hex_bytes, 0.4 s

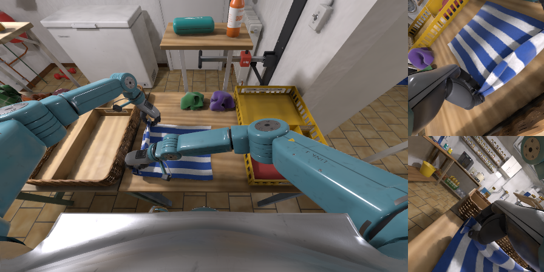R -269 532 192, -36 93 0, -93 -36 1, 4, tips 15 39 123, 22 58 125, 4 58 125. L -269 533 418, -37 93 0, -93 -37 0, 5, tips 16 -36 124, 21 -56 125, 5 -57 124. Base. Head 0 57. Camera 582, 0 84 54, 100 0 0

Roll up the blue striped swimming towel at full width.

80879088D6F68007FDFFF8008008008008008008008008007FF78888D6558077FEFFF800800800800800800800800800800800800800800
